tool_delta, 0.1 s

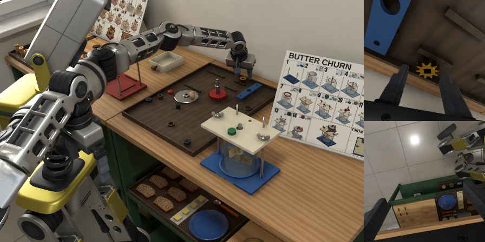R -259 638 747, 0 100 0, -71 0 70, 110. L 194 923 1606, 17 92 35, -90 0 44, 46. Base. Camera 970, -4 58 81, 100 7 0

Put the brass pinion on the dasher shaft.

R500500500 L501502501500500499500 B500500500
